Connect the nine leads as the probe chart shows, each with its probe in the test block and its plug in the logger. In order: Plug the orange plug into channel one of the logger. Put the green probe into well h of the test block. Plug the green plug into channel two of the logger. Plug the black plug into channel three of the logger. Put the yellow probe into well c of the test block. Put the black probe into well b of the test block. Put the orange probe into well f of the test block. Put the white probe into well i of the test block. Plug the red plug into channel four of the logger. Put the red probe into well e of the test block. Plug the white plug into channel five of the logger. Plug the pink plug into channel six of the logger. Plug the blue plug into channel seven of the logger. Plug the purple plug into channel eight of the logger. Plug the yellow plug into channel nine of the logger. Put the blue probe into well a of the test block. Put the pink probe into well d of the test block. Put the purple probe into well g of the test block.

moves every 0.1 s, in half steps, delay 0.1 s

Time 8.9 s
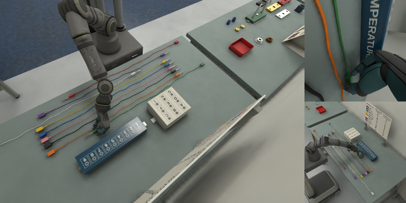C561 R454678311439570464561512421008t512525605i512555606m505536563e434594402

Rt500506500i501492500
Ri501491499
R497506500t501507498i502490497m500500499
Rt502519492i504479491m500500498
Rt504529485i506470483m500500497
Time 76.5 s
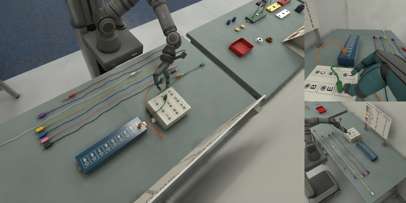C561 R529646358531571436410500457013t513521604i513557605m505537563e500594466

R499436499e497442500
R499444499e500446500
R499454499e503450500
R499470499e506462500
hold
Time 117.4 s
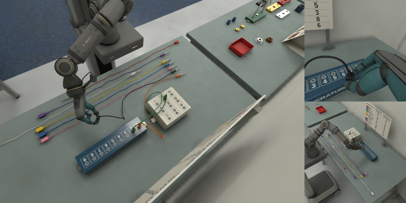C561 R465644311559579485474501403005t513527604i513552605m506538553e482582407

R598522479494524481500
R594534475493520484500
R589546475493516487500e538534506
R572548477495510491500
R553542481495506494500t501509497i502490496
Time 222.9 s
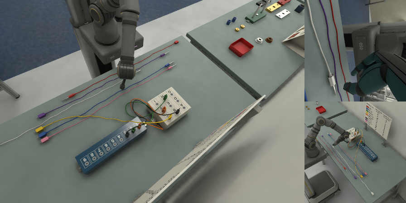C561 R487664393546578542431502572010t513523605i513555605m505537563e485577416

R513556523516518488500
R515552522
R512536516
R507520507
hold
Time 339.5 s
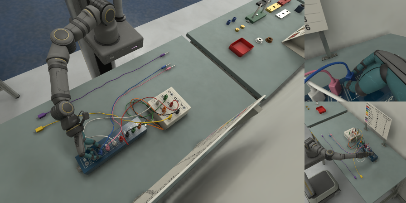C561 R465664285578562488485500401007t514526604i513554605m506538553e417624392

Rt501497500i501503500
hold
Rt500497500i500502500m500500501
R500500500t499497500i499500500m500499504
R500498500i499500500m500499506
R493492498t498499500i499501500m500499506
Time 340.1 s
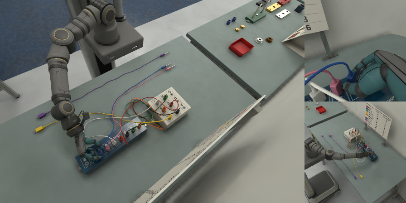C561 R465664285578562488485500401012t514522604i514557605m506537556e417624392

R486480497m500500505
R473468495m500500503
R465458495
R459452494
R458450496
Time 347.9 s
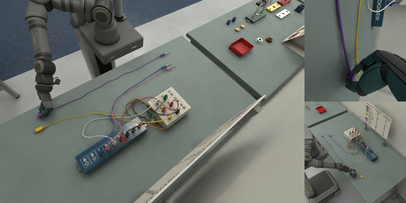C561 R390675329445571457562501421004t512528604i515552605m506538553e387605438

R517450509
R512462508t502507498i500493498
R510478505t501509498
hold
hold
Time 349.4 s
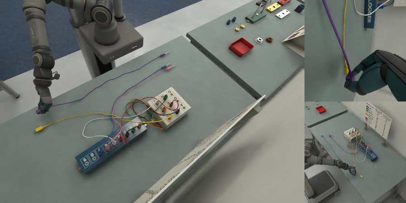C561 R393668330447574460561501421005t513527604i513552605m506538552e392593436

R522474465517512474500e654362384
R514458462511514476500t500509497i501490497
R511448465509514478500t500511496i502488496
R517450471512514475500t500514495i502486495
R524454470518514472500t500507498i501492498
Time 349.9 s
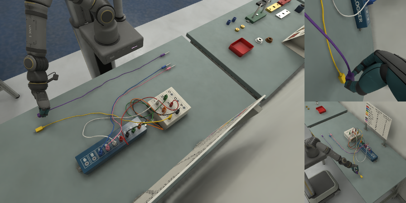C561 R397662324458586472555499416005t513527604i513552605m506538552e421572415

R530458464521516470500t501508498i501491498
R531460460522518468500t501507498i501492498
R533466459522518465500
R536472456520520465500
R537476455517520465500
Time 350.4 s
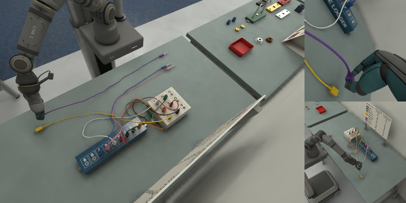C561 R403654317477597488545500411005t512527604i513552605m506538552e433575406

R541478453513522464500
R543478455510522464500
R545476455508522462500
R548476455507522463500
R548474455507524463500
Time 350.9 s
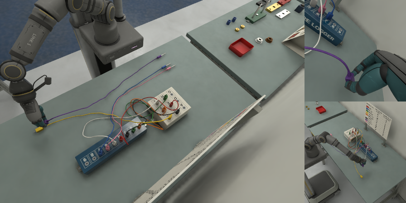C561 R413650308501600498531498405005t512527604i513552605m506538552e434581399

R551476455507524463500
R554478455507524463500
R554482455507522463500t501510497i502490496
R554486455507522463500t501512496i502488495
R554488455507522461500t502514496i503486495
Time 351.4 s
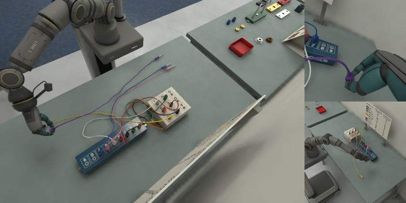C561 R424645299527596502514498401005t512527604i513552605m506538552e435589394

R555492454507524461500t502516494i502485494
R558496454506524462500t502518493i502483493
R560500455501524463500i503482493
R565504458498524463500
R571510464496524463500t503518493e509508495
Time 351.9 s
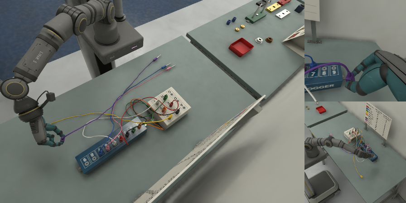C561 R436644289551586499497500400004t512528604i514551605m506538552e436597390

R576516467496524463500t503515495i501485494
R576520470494524464500t503508498i499490497
R575526472494524464500t503506498i499492497
R569538474495522469500t503507498
R556546478497518476500i501493498
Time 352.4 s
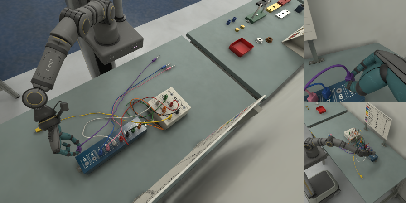C561 R452647282570570486481500402005t512527604i513551605m506538552e439598389

R540548484498510486500
R524538491
R513524496
hold
hold
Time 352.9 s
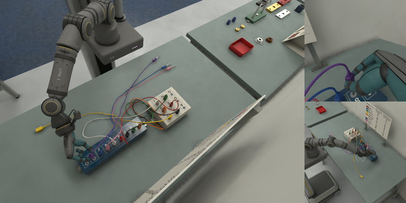C561 R459655280575563481475501403005t513527604i513552605m506538552e440601387

hold
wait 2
Rt500508498i501492498
R499498501
hold
hold
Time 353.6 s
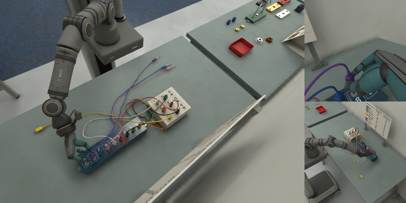C561 R459655280575564481475501403005t513527604i513552605m506538552e440601388

hold
R499508501497500497500
R499514501492500497500
R496522501490500495500
R497520500492500497500
R497516500
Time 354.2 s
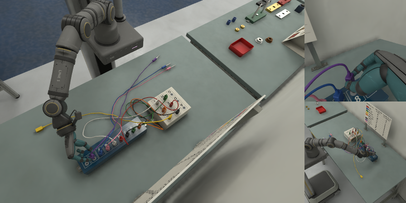C561 R458657280576561479475497403005t513527604i513552605m506538552e437602388

hold
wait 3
R503500500
hold
R503502500
R503504500
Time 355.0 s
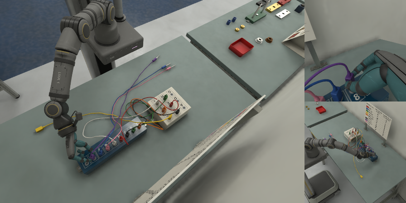C561 R458659280576561478475496403005t513527604i513552605m506538552e437603387

R501508499
R501510499
R500510500
hold
hold
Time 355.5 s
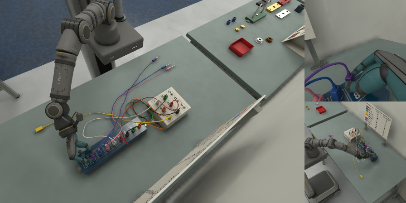C561 R458660280576561478475496403005t513527604i513552605m506538552e437604387

hold
hold
R501508501t500511496i502488495
R501514501t500512496i502487495
R501520501t501514495i503485494
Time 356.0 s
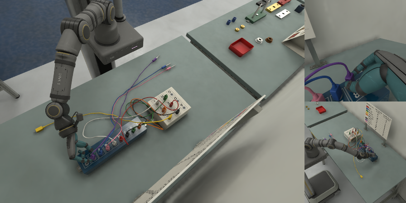C561 R458661280576561478475496403005t513527604i513551604m506538552e437605387

R501522501t501518494i503483493
R501522501t501521492i503480491
R500524503t501523490i504478489
Rt501526489i503475487
Rt502527488i501472485
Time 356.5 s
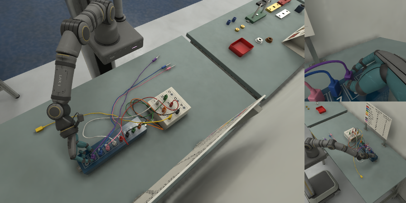C561 R458664280577560478475496403001t513531603i515550604m506538552e436606387

R501510501500500500500t502524489
Rt502522489i505473485
hold
hold
R504508499
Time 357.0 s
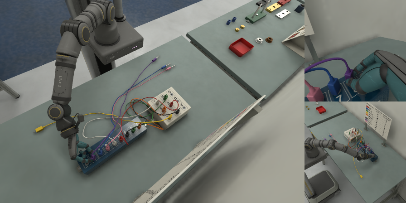C561 R458664280577560477475496403000t514533603i514549604m506538552e436606387

R506508497
R509512497
R507516499
R507518499
Re493508498
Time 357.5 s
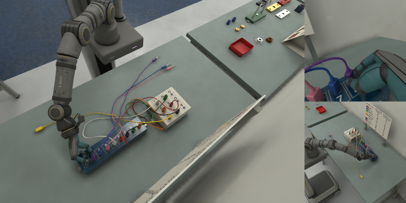C561 R458665280577560477475496403000t514532603i514549604m506538552e437607386

hold
hold
hold
hold
R503504500
R501498501t500517493i504479490
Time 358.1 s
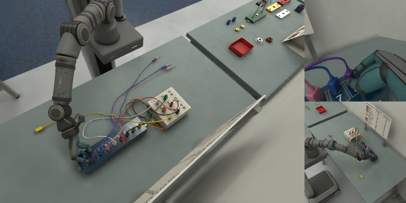C561 R458665280577560477475495403000t514532603i514549604m506538552e435608386

Rt500506498i501492497
Rt500499500i501500500
Rt501499500i501501500
Rt500498500i500501500
Rt500498500i500502500
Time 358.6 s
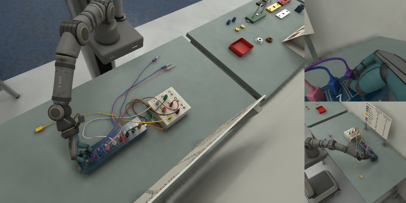C561 R458665280577560478475496403002t514530603i514552605m506538552e435607387

Rt500493500i500505500m500500502
R500498500t499493501i499507501m500499505
Rt499494501i499505501
Rt499496501i499501500m500500505
Rm500500505
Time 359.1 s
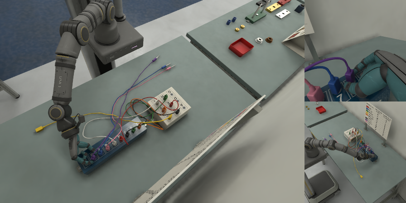C561 R459665280577560478475496403012t513523604i513558605m506537557e436607387

R494490500
R486482499m500499503
R474468502m500500501
R465458503i500501500m500500501
R459450503
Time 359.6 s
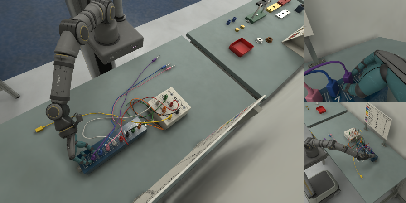C561 R456662280577560478475496403013t513521604i513557605m506537562e435605387

R460448501
R466454499
R473462500
R483476499
hold
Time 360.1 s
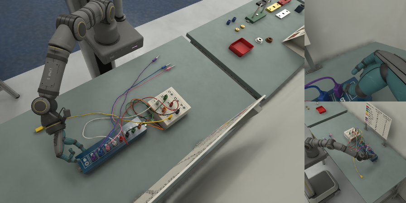C561 R449653280577560478475496403014t513521604i513558605m506537562e433601389

hold
hold
hold
R494496505501496507500
R484492512504494516500
R471488522506488524500
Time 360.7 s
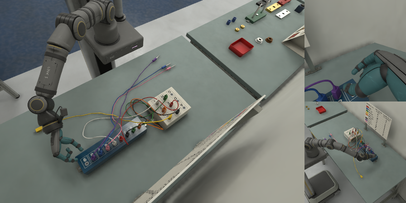C561 R447652281576562478476496403014t513521604i513558605m506537562e434601389

R461486528509484533500
R454488529511480539500
R452490528511478541500
R451490527511478541500
R454492527511478541500
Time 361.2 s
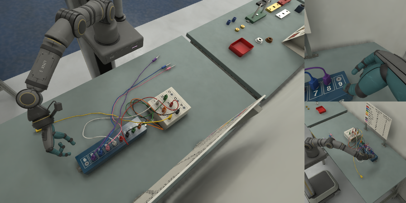C561 R439650286561579491488498401014t513521604i513558605m506537562e434598389

R454492527507478543500
R454494529501478543500
R452498531497478541500
R452504534494478541500
R451508532494476541500
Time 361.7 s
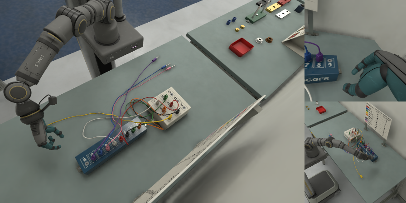C561 R428650292536593500504499400014t513521604i513558605m506537562e435594391

R452512531493476542500e498468518
R454514529493476542500
R456514530493476542500
R455514528494478541500
R457514527494478541500
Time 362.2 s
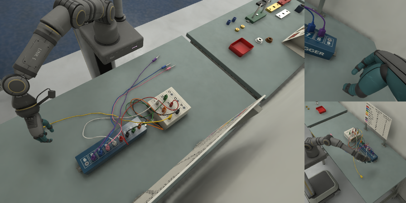C561 R417653299507600499521497402014t513521604i513558605m506537562e435588394

R458516525494478541500
R461516525493476542500
R464518526489476541500
R468522527484478539500
R469522529480478538500
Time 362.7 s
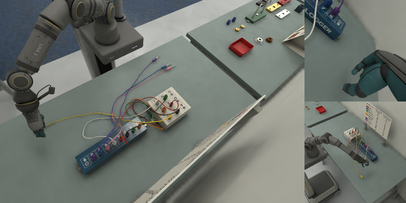C561 R408656303479597492537500407014t513521604i513558605m506537562e435582398

R469524529480480538500
R469528529480478538500e443478542
R469534529480478538500
R472538529480478538500
R472542529480478538500
